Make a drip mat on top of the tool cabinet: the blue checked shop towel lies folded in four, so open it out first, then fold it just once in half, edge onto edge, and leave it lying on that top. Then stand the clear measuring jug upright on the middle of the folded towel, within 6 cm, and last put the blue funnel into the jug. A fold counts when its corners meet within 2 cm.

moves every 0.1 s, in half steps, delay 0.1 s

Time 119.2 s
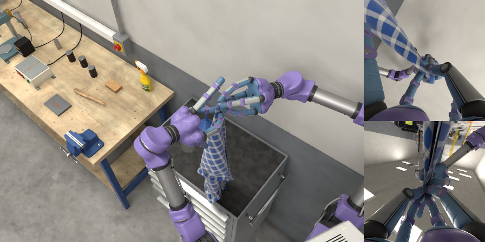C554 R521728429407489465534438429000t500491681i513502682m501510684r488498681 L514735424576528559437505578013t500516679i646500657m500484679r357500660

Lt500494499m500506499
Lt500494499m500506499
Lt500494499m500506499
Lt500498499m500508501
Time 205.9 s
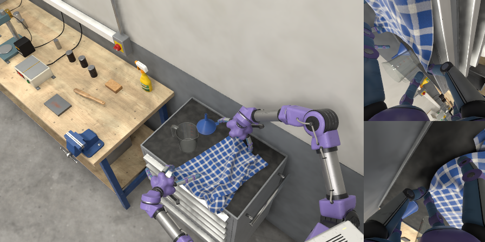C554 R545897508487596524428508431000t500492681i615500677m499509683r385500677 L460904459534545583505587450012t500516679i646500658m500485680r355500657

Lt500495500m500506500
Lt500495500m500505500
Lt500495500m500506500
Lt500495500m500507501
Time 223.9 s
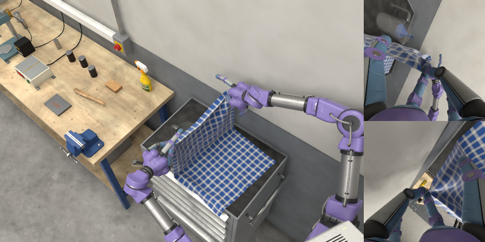C554 R538833525465569563420513441000t500492681i615500677m499509683r385500677 L466831455550524584425464555000t500510681i615500677m492498680r384500677

R526528452483502488500 L526530461517524512500
R525528454484502486500 L527530464516522514500
R525530454484502486500 L527532464517520512500
R523530453483500488500 L525534463517520512500
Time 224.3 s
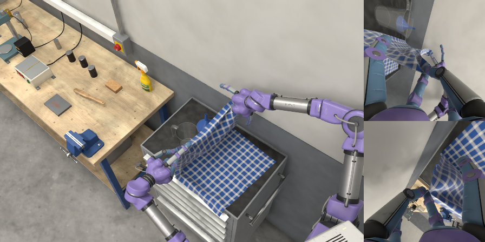C554 R544840514473579555420514441000t500492681i615500677m499509683r385500677 L472838446561519577439449561000t500510681i615500677m492498680r384500677

R521530454483500488500 L525534465517520510500
R521534454483500488500 L526534468517518510500
R519534454483500488500 L524536467517518510500
R519534454483498488500 L526538468519516511500
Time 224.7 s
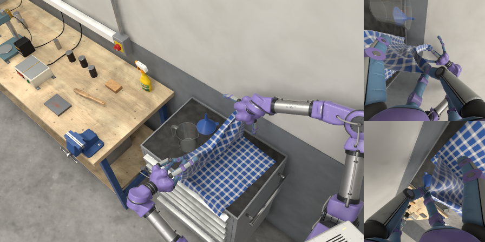C554 R549847504480587546421514440000t500492681i615500677m499509683r385500677 L478845438569515571451437560000t500510681i615500677m492498680r384500677

R519534454483498488500 L526536468519516511500
R517532457484498491500 L525536469517514510500
R516530459484498491500 L522532470518514508500
R513524466488498492500 L517526477515512507500
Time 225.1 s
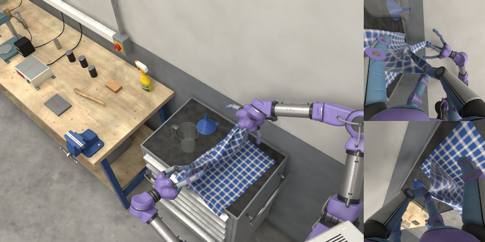C554 R553854494486593535423512437000t500492681i615500677m499509683r385500677 L484853432575511566463426555000t500510681i615500677m492498680r384500677

R508518477493492492500 L512518483511508505500
R505510489498462484500
R502504496505428474500
R500500500509412471500 L500500500500502500500
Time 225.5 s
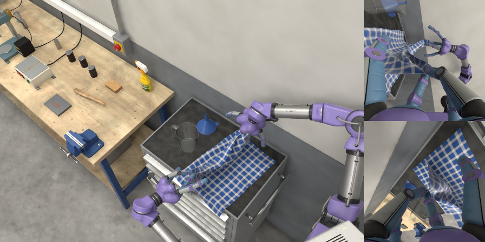C554 R555858490489595530438517423000t500492681i615500677m499509683r385500677 L486856429577509563467421552000t500510681i615500677m492498680r384500677

R500500500511408472500
R502500501511408472500
R500500500511408472500
R500498500511408472500
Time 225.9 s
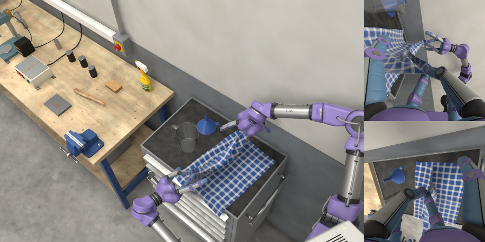C554 R555858490489595530504530405000t500492681i615500677m500509683r385500677 L486856429578509562468421552000t500510681i615500677m492498680r384500677

R500500500511408472500
R500500500511410470500
R500500500511410470500
R500500500511408472500
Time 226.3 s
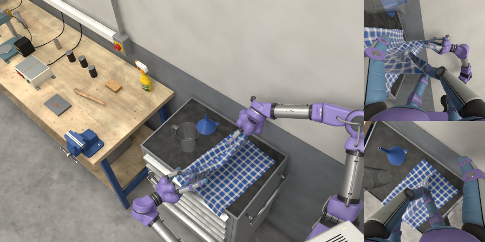C554 R555858490490595530568529432000t500492681i615500677m501509683r385500677 L486856429578509562468421552000t500510681i615500677m492498680r384500677

R500500500509408471500
R500500500509408471500
R500500500511408472500 L498500499
R502500501511408472500
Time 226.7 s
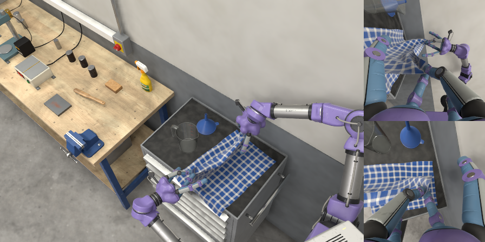C554 R555858490489595530599513493000t500492681i615500677m501508683r385500677 L486856428578509562468421552000t500510681i615500677m492498680r384500677

R500500500511412472500
R498500499506442481500
R500500500
R501500503500496500500
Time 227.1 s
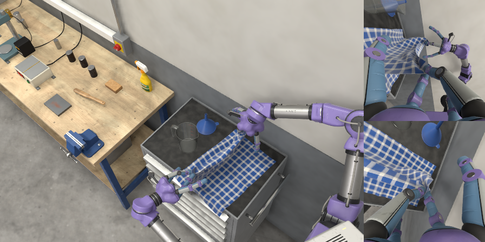C554 R555858490489595530590496543000t500492681i615500677m501508683r385500677 L486856428578509562468421552000t500510681i615500677m492498680r384500677

R500500500
hold
hold
hold
hold
